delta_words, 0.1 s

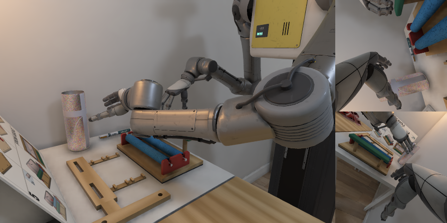R 35 270 894, -8 100 -6, -81 -10 -57, 104, tips 9 -10 133, 25 112 135, 7 113 135, -11 113 131. L -215 210 687, -89 42 16, -12 11 -99, 104, tips 9 10 133, 25 -113 135, 6 -113 135, -11 -113 132. Base. Camera 351, 0 28 96, 100 -1 0

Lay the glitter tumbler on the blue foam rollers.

R right 0 L left 12 down 5 away 2 tipnear 3 cw 5 tipleft 2t500500500m501500500r500500500 B500500500
